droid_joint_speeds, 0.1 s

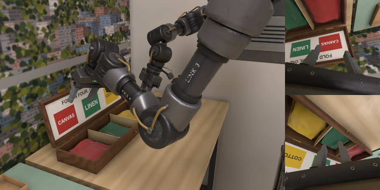R joints 64 30 -90 107 -60 -38 100, 495 -120 163, 31 23 -92, -78 61 -11, 30. L joints 22 2 -16 104 -20 -93 11, 600 151 238, 54 -1 -84, 36 91 23, 62. Torso joints 944. Base. Camera 42 770 553, 42 -83 -35, -89 -45 -1

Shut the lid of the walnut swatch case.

[-0.06, 0.41, -0.07, 0.62, -0.30, -0.54, 0.99, 0.73, 0.60, -0.22, -0.06, -0.76, 0.40, -0.11, 0.57, 0.43, 0.000, 0.000, 0.000, 0.00]
